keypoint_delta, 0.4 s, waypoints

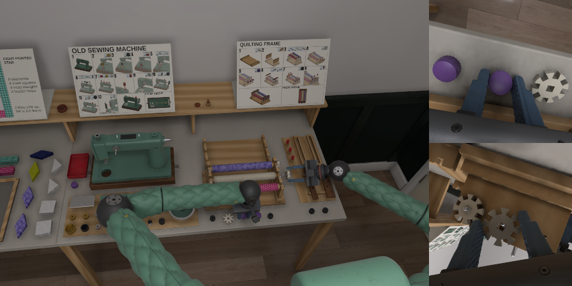R 388 1295 855, -89 42 17, 10 54 -83, 44. L 179 1368 684, 0 100 0, -99 0 -11, 29. Base. Camera 1391, 3 78 62, 100 -4 0

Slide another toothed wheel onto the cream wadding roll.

R491503502500506491498495507 L500509501491500499511500501 B500500500
